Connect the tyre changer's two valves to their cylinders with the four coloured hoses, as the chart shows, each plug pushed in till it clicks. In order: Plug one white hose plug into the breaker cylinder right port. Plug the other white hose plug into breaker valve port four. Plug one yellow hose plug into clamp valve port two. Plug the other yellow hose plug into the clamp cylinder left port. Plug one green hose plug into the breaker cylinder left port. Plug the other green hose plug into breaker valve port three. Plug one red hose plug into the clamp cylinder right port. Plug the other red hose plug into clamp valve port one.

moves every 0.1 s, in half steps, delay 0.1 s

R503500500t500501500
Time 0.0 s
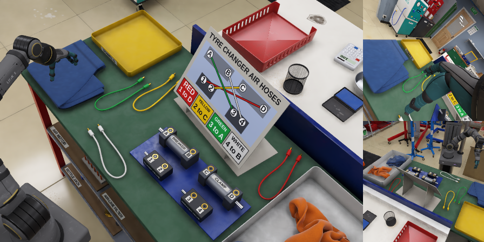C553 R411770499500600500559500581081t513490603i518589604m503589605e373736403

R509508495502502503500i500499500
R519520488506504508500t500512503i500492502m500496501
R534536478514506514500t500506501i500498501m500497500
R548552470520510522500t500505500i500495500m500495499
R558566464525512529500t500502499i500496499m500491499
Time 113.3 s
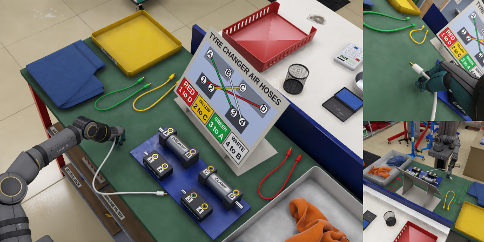C553 R455828466500600500582501557000t512540604i520539605m502537605e395768382

R500500513
hold
hold
hold
R506500508500496500500t503515493i496489495m502495497
R511502517500492500500t504527485i495482490m502491494
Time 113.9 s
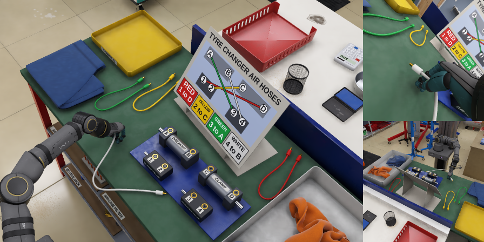C553 R455829469500600500584500554000t512541604i520539605m503537605e398771384

R519504531500484500500t506534477i494476485m502487491
R527504540500478500500i495475484
R525504541501478502500
R523504535501482502500t506531478i496477485m502488492
R516502523501488502500t504518489i498488493m501498497
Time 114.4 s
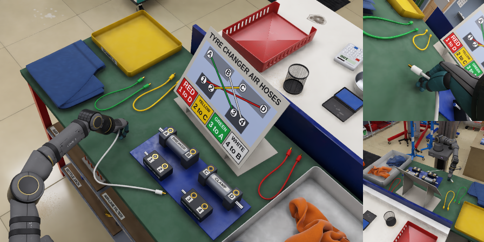C553 R458830476500600499578501563000t512544603i518539604m503537605e407774387

Rt502490501i500509501m499516501
Rt502472503i500527502m499526502
Rt501467503i502526501m500525501
Rt501470503i500521501m500517501
Ri499509499m501509499
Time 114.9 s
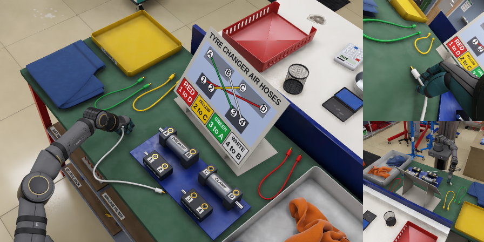C553 R459830478499600499575501566022t513525605i519559606m503559606e410775387

hold
hold
hold
hold
hold
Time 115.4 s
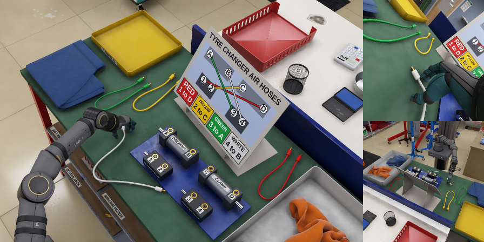C553 R459830478499600500575501566045t512511605i518568605m504568605e410775387

hold
hold
hold
hold
hold
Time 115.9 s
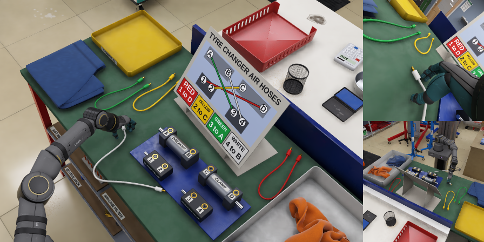C553 R459830478499600500575501566045t512511605i518568605m504568605e410775387

hold
hold
R499492498
R498486497
R496476495
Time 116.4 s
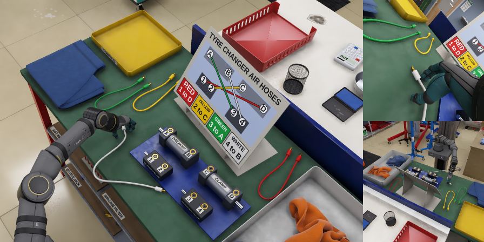C553 R459830478499600500575501566045t512511605i518568605m504568605e410774387

R495470497
R493466495
R493464495
R495464494
R497464492
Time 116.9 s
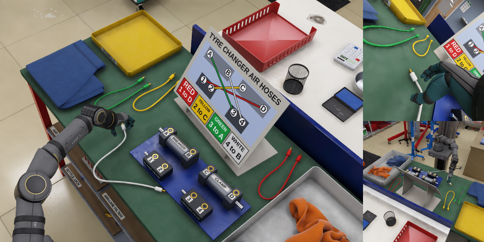C553 R458824478499600500575501566045t512511605i518568605m504568605e408772386

R498468494
R496474495
R498484497
hold
hold
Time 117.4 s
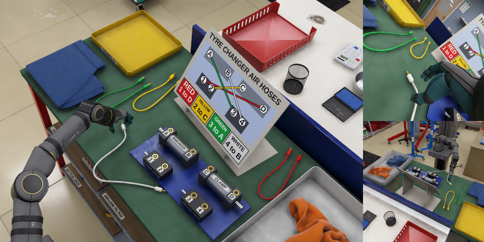C553 R457819477499600500575501566045t512511605i518568605m504568605e407769386

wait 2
R500498497
R502498496 B501501500
R502498493 B502502500
R504498489 B502504500
R503498485 B503505500
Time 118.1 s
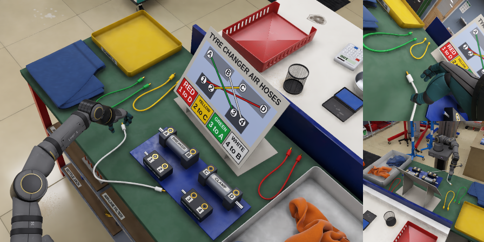C553 R457819477499600500575501566045t512511605i518568605m504568605e407769386

R502498480 B504506500
R504500476 B504507500
R505500473 B505509500
R505498471 B506510500
R506500469 B507510500
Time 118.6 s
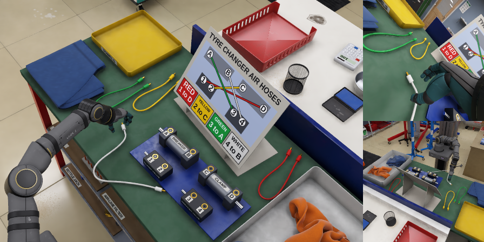C553 R457818477499600500575501566045t512511605i518568605m504568605e402765389

R508498465 B507511500
R506498462 B507512500
R505500461 B508513500
R505500458 B508513500
R508500455 B508514500
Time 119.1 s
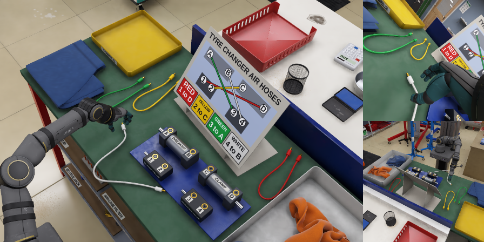C553 R457818478499600500575501566045t512511605i518568605m504568605e397761393

R507498454 B509514500
R507498454 B509514500
R508500453 B509515500
R507500451 B509515500
R506500452 B509515500
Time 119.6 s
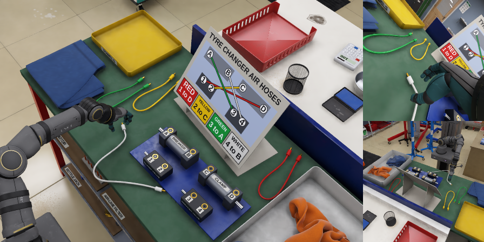C553 R457818478499600500575501566045t512511605i518568605m504568605e392755397

R507500451e493466475 B509514500
R508498453 B509514500
R507500454 B509514500
R507500457 B509514500
R508500458 B508513500
